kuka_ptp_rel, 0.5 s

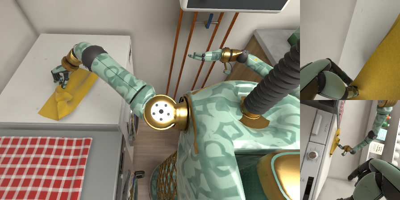R joints 54 36 120 86 136 38 48, 468 9 949, 64 64 -42, -52 77 38, 28, tips 13 11 104, 13 68 106, 5 37 62. L joints 115 50 0 52 -82 -57 74, 322 600 887, -40 15 -90, -15 -98 -10, 0, tips 11 -34 105, 14 -42 105, 6 -38 52. Torso joints 663. Camera -115 217 1439, 56 -1 -83, 1 -100 2

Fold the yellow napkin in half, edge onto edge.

R: PTP_REL {A1 -0.03, A2 0.06, A3 0.03, A4 0.06, A5 0.02, A6 0.01, A7 -0.01}
R: GRIP(28.7)
L: PTP_REL {A1 -2.34, A2 0.66, A3 0.72, A4 -1.52, A5 0.08, A6 2.56, A7 -1.58}
L: GRIP(0.2)
